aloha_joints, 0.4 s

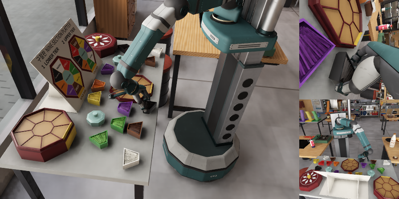R joints -27 80 56 85 132, 478 234 30, -42 29 -86, -43 -90 -9, 37, tips 15 11 125, 15 82 126, 6 44 70. Torso joints 737. Base. Camera 646 1031 793, -16 -73 -67, -98 19 3
[-0.478, 1.403, 0.985, 1.490, 2.297, 0.38, 0.015, 0.011, 0.125, 0.015, 0.082, 0.126, 0.006, 0.044, 0.070, 0.737, 0.000, 0.000, 0.000]

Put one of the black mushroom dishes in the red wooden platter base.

[-0.489, 1.341, 1.095, 1.385, 2.442, 0.23, 0.015, 0.017, 0.125, 0.015, 0.076, 0.126, 0.006, 0.044, 0.065, 0.737, 0.000, 0.000, 0.000]
